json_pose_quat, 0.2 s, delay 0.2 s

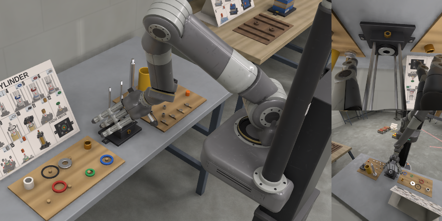R 587 34 89, 67 0 -75, 0 100 0, 152, tips 0 -93 176, 30 122 159, 0 90 178, -30 122 159. Base. Camera -253 967 1101, 44 -65 -62, -78 -62 10
{"arm": {"position": [0.587, 0.034, 0.089], "rotation": [0.356, -0.002, 0.934, 0.000], "gripper": 0.152, "thumb": [0.000, -0.093, 0.176], "index": [0.030, 0.122, 0.159], "middle": [0.000, 0.090, 0.178], "ring": [-0.030, 0.122, 0.159]}, "base": [0.000, 0.000, 0.000]}

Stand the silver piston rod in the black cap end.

{"arm": {"position": [0.588, 0.034, 0.146], "rotation": [0.304, -0.003, 0.953, 0.001], "index": [0.030, 0.125, 0.157], "ring": [-0.030, 0.125, 0.157]}}
